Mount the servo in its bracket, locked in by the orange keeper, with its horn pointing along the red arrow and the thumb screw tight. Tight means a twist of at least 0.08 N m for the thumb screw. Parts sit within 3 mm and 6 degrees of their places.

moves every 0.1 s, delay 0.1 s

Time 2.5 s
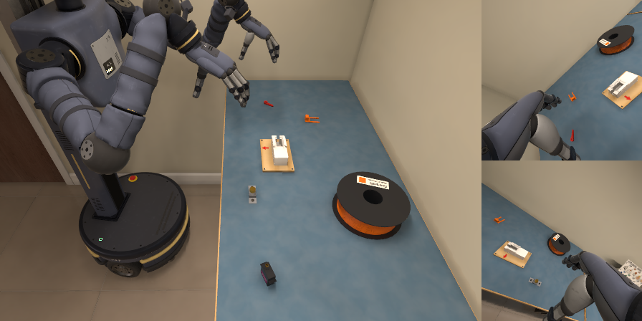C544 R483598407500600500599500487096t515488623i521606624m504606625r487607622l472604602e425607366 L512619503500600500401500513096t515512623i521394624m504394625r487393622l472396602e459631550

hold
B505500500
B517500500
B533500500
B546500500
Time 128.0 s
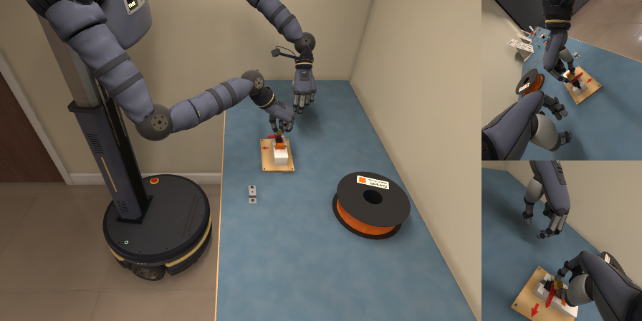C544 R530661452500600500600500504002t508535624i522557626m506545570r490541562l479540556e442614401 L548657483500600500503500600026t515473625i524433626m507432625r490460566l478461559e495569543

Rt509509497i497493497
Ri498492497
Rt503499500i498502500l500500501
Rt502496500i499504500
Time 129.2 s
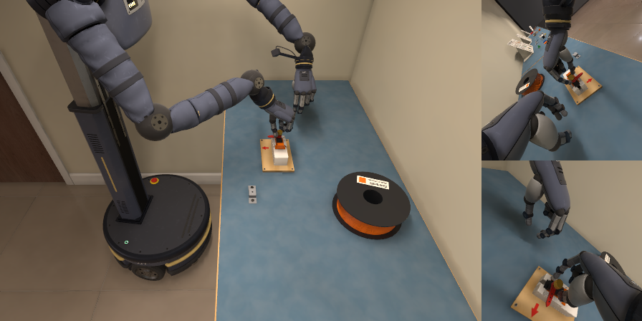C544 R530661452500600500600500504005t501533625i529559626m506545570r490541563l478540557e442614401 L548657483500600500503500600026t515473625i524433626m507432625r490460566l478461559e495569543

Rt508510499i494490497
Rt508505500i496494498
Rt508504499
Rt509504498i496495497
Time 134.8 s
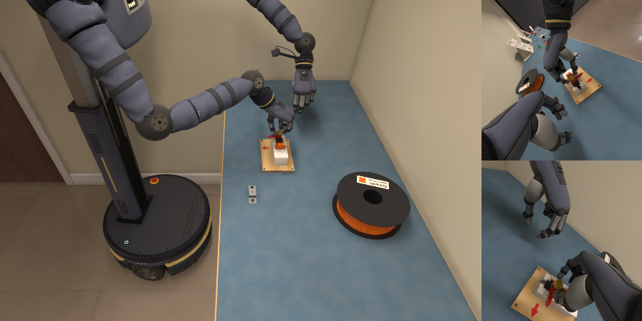C544 R530661452500600500600500504012t510528624i521564625m506545570r490541563l478540557e442614401 L548657483500600500503500600026t515473625i524433626m507432625r490460566l478461559e495569543

Rt499508500i501492499
Rt506510499i496491498
Rt508510498i494490497
Rt508505499i496494498
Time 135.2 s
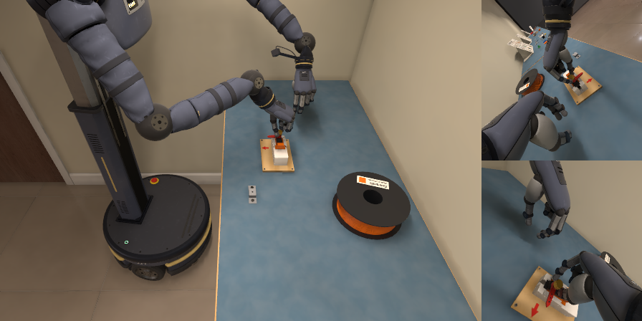C544 R530661452500600500600500504000t504537624i527555625m506545570r490541563l478540557e442614401 L548657483500600500503500600026t515473625i524433626m507432625r490460566l478461559e495569543

Ri496494498
Rt509505499i496494497
Ri495494497
Rt510506498i495494497
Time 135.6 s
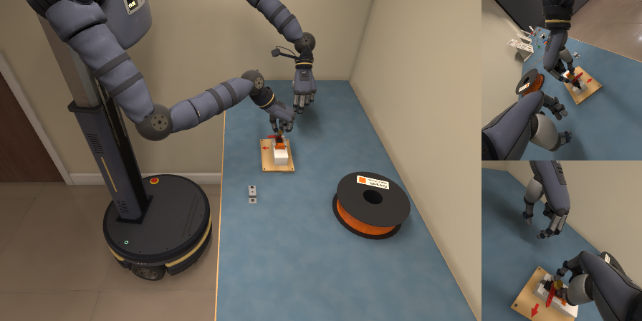C544 R530661452500600500600500504000t505536624i525556625m506545570r490541563l478540557e442614401 L548657483500600500503500600026t515473625i524433626m507432625r490460566l478461559e495569543

Rt510507497i495493497
Rt510508497i496492497
Rt509509497
Rt508510497
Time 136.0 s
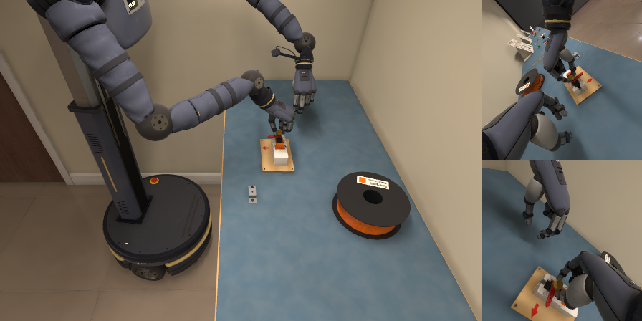C544 R530661452500600500600500504005t511532624i518559625m506545570r490541563l478540557e442614401 L548657483500600500503500600026t515473625i524433626m507432625r490460566l478461559e495569543

Rt504499500i499502500
Rt502496500i498505500
Rt501496500i499505500
Rt496497500i503503500
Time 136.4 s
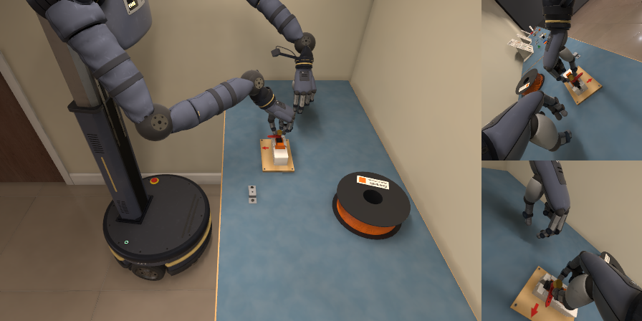C544 R530661452500600499600500504008t516530624i516562625m506545570r490541563l478540557e442614401 L548657483500600500503500600026t515473625i524433626m507432625r490460566l478461559e495569543

Rt490501500i509500500
Rt486505500i512496500
Rt488507500i510494500
Rt496508499i504493499
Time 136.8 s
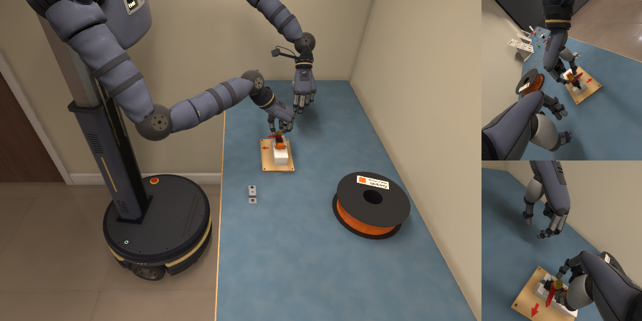C544 R530661452500600500600500504010t507529625i524563626m506545570r490541563l478540557e442614401 L548657483500600500503500600026t515473625i524433626m507432625r490460566l478461559e495569543

Rt504509499i498491498
Rt509510499i495490498
Rt509506500
Ri496494498
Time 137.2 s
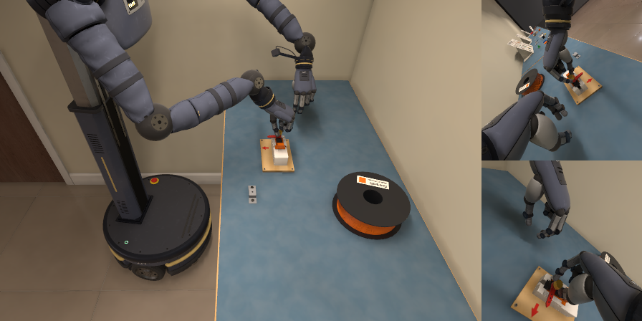C544 R530661452500600500600500504000t504538624i527555625m506545570r490541563l478540557e442614401 L548657483500600500503500600026t515473625i524433626m507432625r490460566l478461559e495569543

Rt508504499i496495497
Rt508504498i495495497
Rt509505498i495494497
Rt509506498i495494498
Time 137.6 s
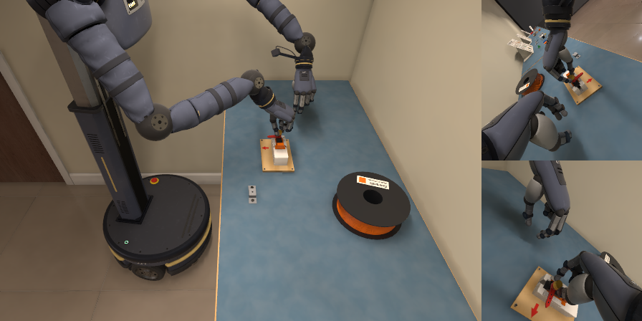C544 R530661452500600500600500504000t507536624i524556625m506545570r490541563l478540557e442614401 L548657483500600500503500600026t515473625i524433626m507432625r490460566l478461559e495569543

Rt510507497i496493497
Ri497493497
Rt508509497
Rt504498500i498502500
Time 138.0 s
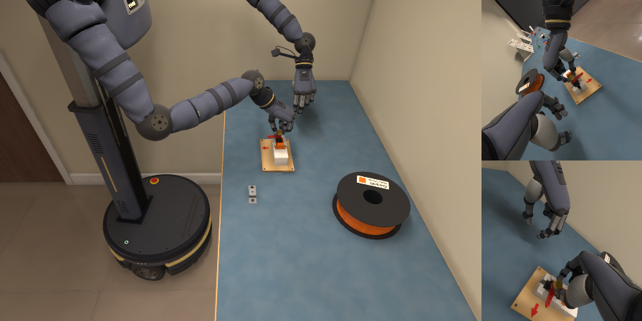C544 R530661452500600500600500504003t512533624i517558625m506545570r490541563l478540557e442614401 L548657483500600500503500600026t515473625i524433626m507432625r490460566l478461559e495569543

Rt504495500i498505500
Rt504494500i499506500
Rt499496500i501504500
R500500500t493499500i507501500
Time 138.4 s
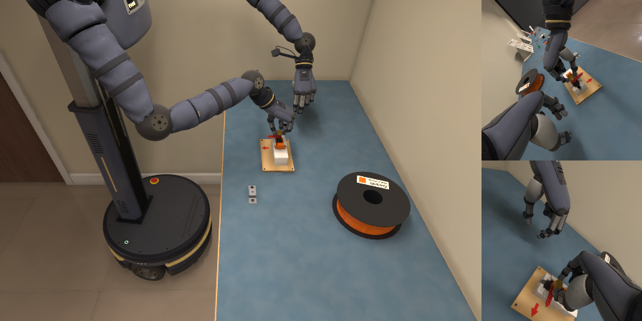C544 R530661452500600500600500504010t516529624i515563625m506545570r490541563l478540557e442614401 L548657483500600500503500600026t515473625i524433626m507432625r490460566l478461559e495569543

Rt487503500i511497500
Rt487507500i511494500
Rt493508500i506493500
Rt501509500i500492499
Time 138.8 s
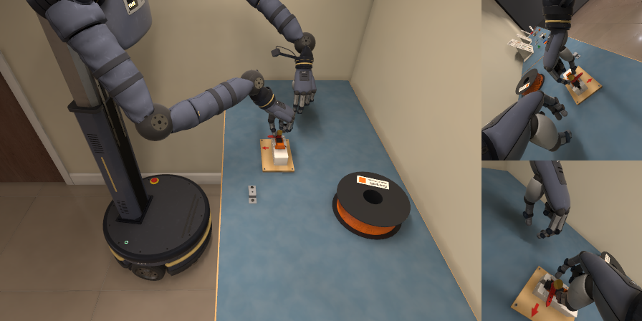C544 R530661452500600500600500504008t504530624i526561625m506545570r490541563l478540557e442614401 L548657483500600500503500600026t515473625i524433626m507432625r490460566l478461559e495569543

Rt507510499i496490498
Rt508509499i495490498
Rt508505499i496494498
Rt508504499i496494497
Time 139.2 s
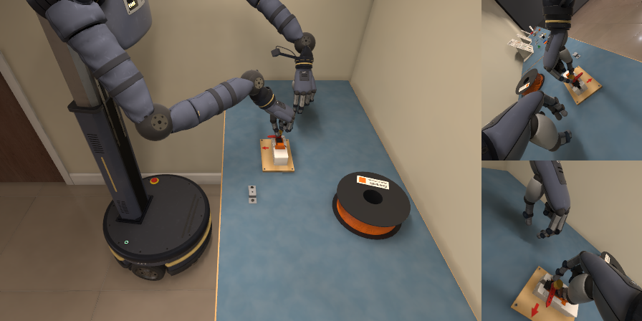C544 R530661452500600500600500504000t504538624i527555625m506545570r490541563l478540557e442614401 L548657483500600500503500600026t515473625i524433626m507432625r490460566l478461559e495569543

Rt509504499i496494497
Rt510505499i495494497
Rt511505498i495494497
Rt512506498i495494497
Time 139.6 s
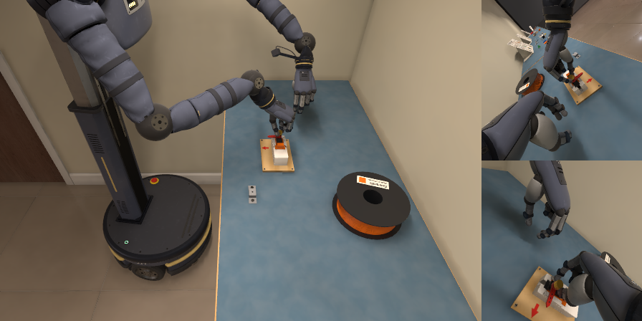C544 R530661452500600500600500504000t505536624i524556625m506545570r490541563l478540557e442614401 L548657483500600500503500600026t515473625i524433626m507432625r490460566l478461559e495569543

Rt512507498i495493497
Rt512507498
R499499501501500500500i499492498
Rt507495501i499504501
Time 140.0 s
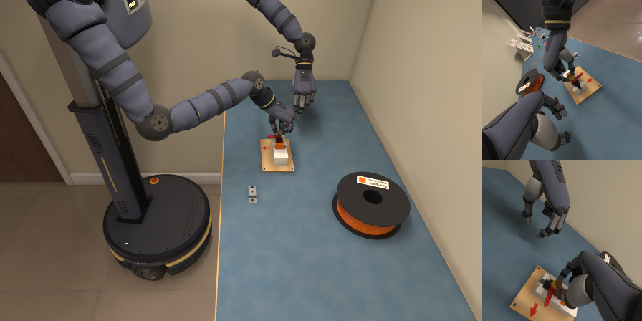C544 R530662451500600499600500504002t510535623i516558625m506545570r490541563l478540557e442614401 L548657483500600500503500600026t515473625i524433626m507432625r490460566l478461559e495569543

Rt506492501i499507501
Rt504493501
Rt496497500i504503500
Rt489502500i510499500
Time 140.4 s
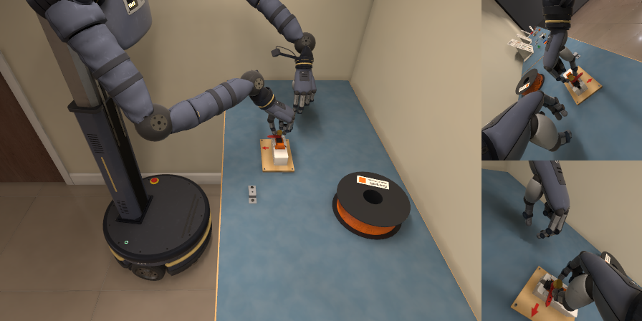C544 R530661452500600500600500504011t516528624i515563626m506545570r490541563l478540557e442614401 L548657483500600500503500600026t515473625i524433626m507432625r490460566l478461559e495569543

Rt487505500i513495500
Rt490507500i509493500
R500500500t498508500i502493499
Rt505509499i496491498
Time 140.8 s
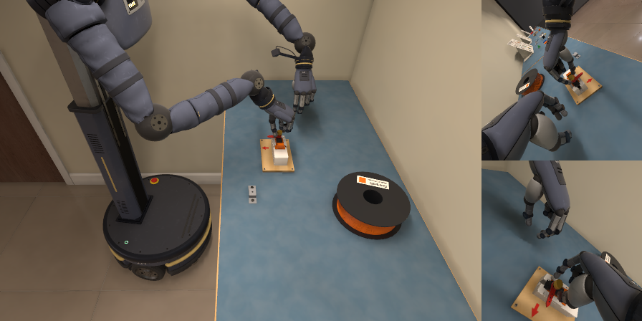C544 R530661452500600500600500504006t502532624i528560626m506545570r490541563l478540557e442614401 L548657483500600500503500600026t515473625i524433626m507432625r490460566l478461559e495569543

Rt508510499i494490497
Rt508505499i496493498
Ri497494498
Rt509505499i497494497
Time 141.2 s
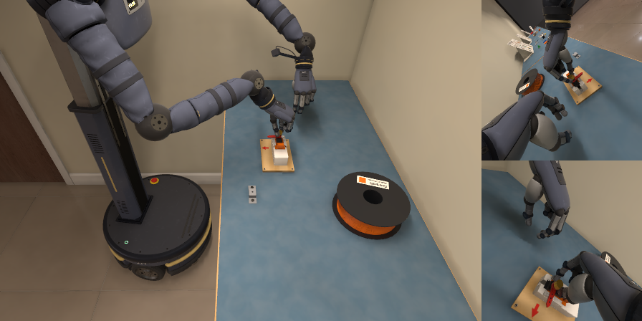C544 R530661452500600500600500504000t504537624i525555626m506545570r490541563l478540557e442614401 L548657483500600500503500600026t515473625i524433626m507432625r490460566l478461559e495569543

Ri496494497
Rt510505498i495494497
Rt512505498i495494497
Ri495493497
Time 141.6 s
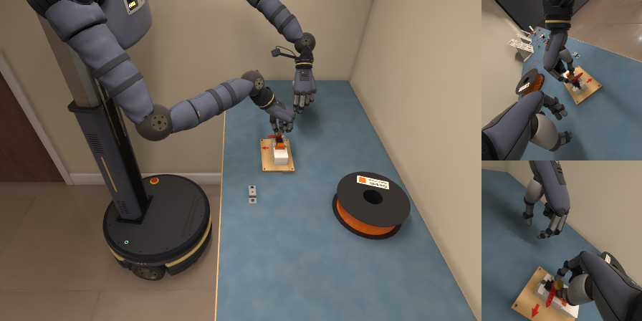C544 R530661452500600500600500504000t505537624i523557625m506545570r490541563l478540557e442614401 L548657483500600500503500600026t515473625i524433626m507432625r490460566l478461559e495569543

Rt514507498i496493497
hold
Rt508507498i499493498
Rt506500500i500500499
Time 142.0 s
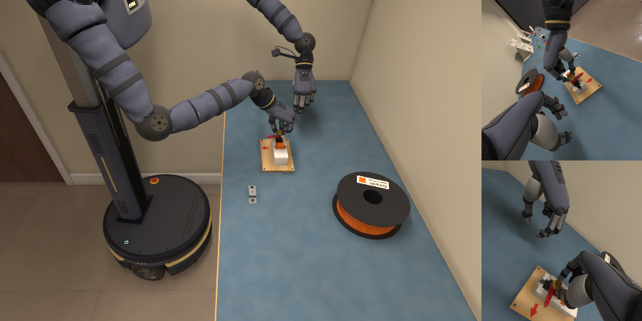C544 R531662451500600500600500504002t511535623i516558625m506545570r490541563l478540557e442614401 L548657483500600500503500600026t515473625i524433626m507432625r490460566l478461559e495569543

Rt505494501i499506501
Rt506493501i499507501
Rt504495500
hold
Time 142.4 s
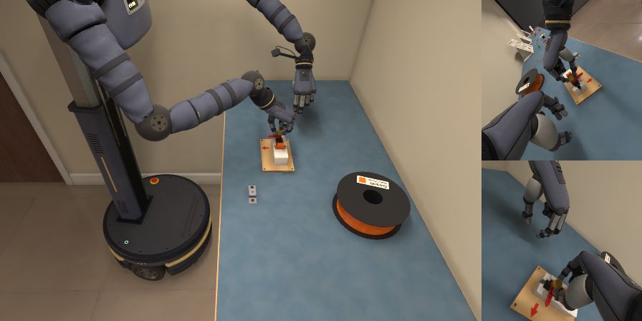C544 R530661452500600500600500504009t515530624i515563626m506545570r490541563l478540557e442614401 L548657483500600500503500600026t515473625i524433626m507432625r490460566l478461559e495569543

Rt499499500
Ri501501499
Ri500501500m500500501
Rm500499504r500500502l500500501
Ri499501500l500500502
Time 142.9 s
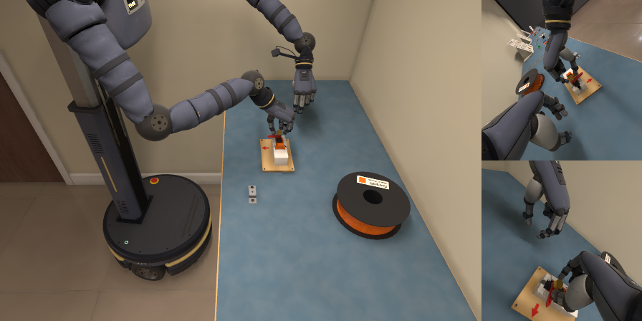C544 R530661452500600500600500504013t516527624i516565625m506545570r490541563l478540557e442614401 L548657483500600500503500600026t515473625i524433626m507432625r490460566l478461559e495569543

Rt500499500i500502500m500499503r500500502
hold
R500501500r500499502l501499501
R500501501r500499501
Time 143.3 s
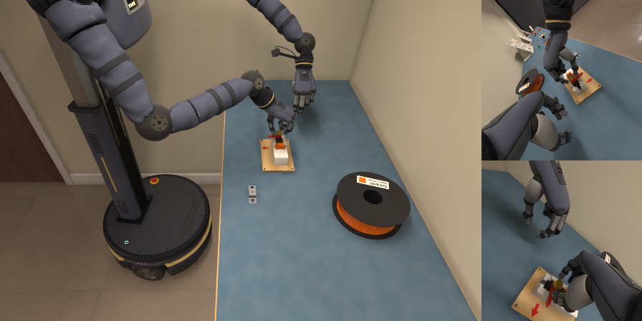C544 R530661452500600500600500504014t515526624i515567626m506544574r490541565l478540559e442614401 L548657483500600500503500600026t515473625i524433626m507432625r490460566l478461559e495569543

hold
hold
R500501500
hold
hold
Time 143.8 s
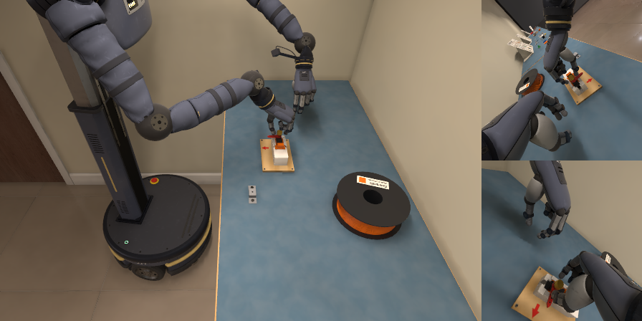C544 R530662452500600500600500504014t515526624i515567626m506544574r490540566l479539559e442614401 L548657483500600500503500600026t515473625i524433626m507432625r490460566l478461559e495569543

R499501500
hold
R500501499
hold
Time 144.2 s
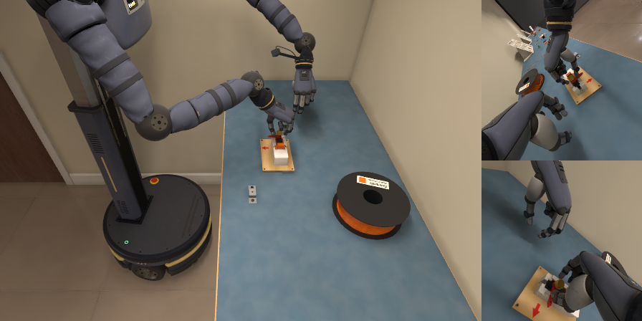C544 R530662452500600500600500504014t515526624i515567626m506544574r490540566l479539559e442614402 L548657483500600500503500600026t515473625i524433626m507432625r490460566l478461559e495569543

R500501500
hold
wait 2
R500499500
R499498499
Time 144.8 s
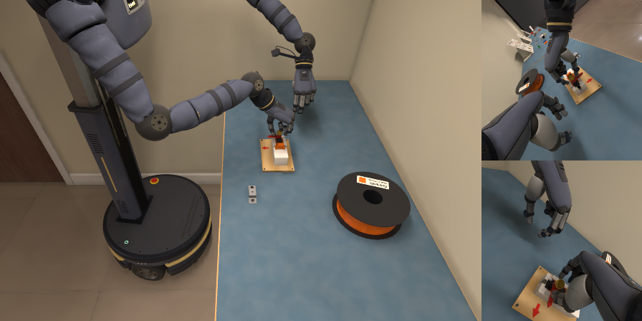C544 R530663452500600500600500504014t515526624i515567626m506544574r490540566l479539559e442614402 L548657483500600500503500600026t515473625i524433626m507432625r490460566l478461559e495569543

R499497499
hold
R500498500
hold
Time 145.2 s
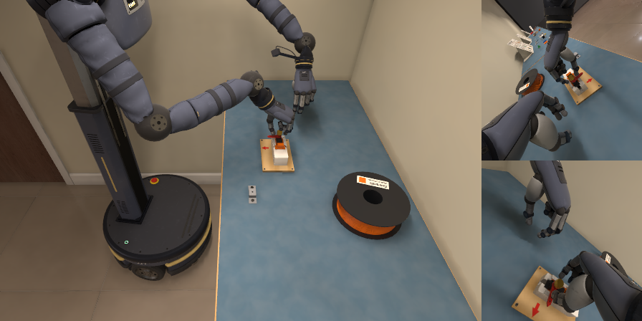C544 R530662452500600500600500504014t515526624i515567626m506544574r490540566l479539559e441614401 L548657483500600500503500600026t515473625i524433626m507432625r490460566l478461559e495569543

hold
hold
Rt500504500i500494500
hold
Rt499504500i500494499
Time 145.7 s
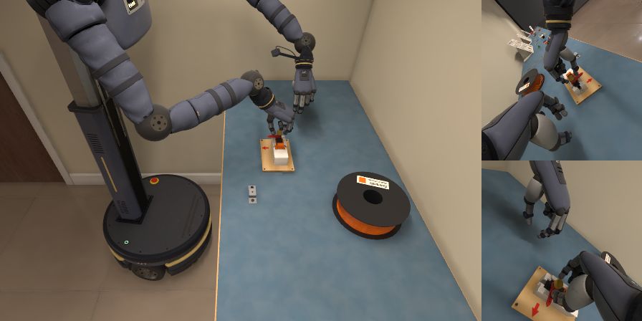C544 R530662452500600500600500504011t516528624i515565626m506544574r490540566l479539559e442614401 L548657483500600500503500600026t515473625i524433626m507432625r490460566l478461559e495569543

Rt499504500i500493500
Ri500499500
Rt500501500i500498499
Rt501505498i501494497m500500499r500500499
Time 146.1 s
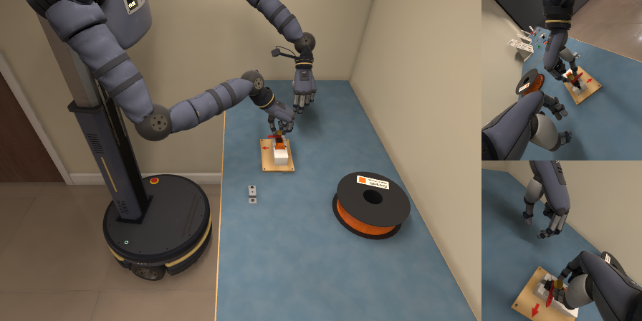C544 R530661452500600500600500504007t515531625i515561626m506544574r490540566l479539559e442614401 L548657483500600500503500600026t515473625i524433626m507432625r490460566l478461559e495569543

Rt501510497i502489496m500500497r500500497l500500497
Rt501512496i502487496
Rm500500497r500500497
Rm500500497r500500497l501501498
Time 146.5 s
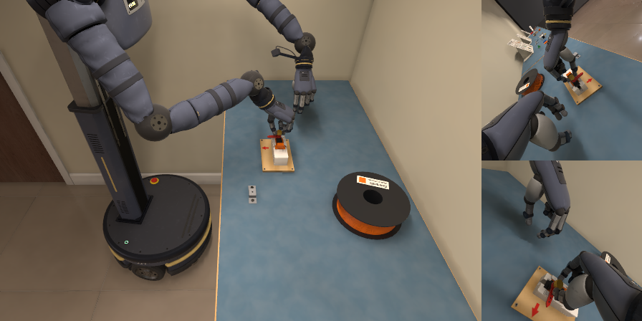C544 R530662452500600500600500504005t515532624i516560625m506544572r490540563l479539557e442614401 L548657483500600500503500600026t515473625i524433626m507432625r490460566l478461559e495569543

Rm500500497l501501498
Rm500500497r500500497l500501498
hold
Rm500500497r500501497l500500498
hold
Rm500500497r500501498l500501498
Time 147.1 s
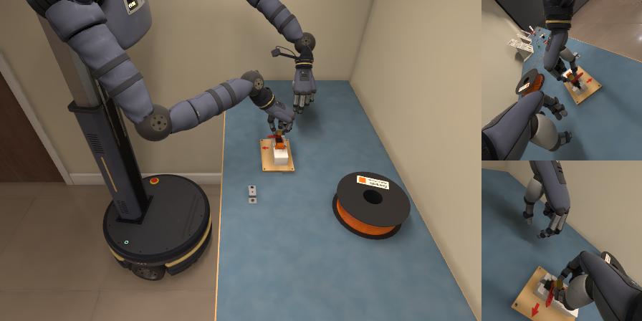C544 R530662452500600500600500504005t515532624i516560625m506544567r490540559l479540554e442614401 L548657483500600500503500600026t515473625i524433626m507432625r490460566l478461559e495569543

hold
Rm500500497r500501498l500501499
hold
hold
hold
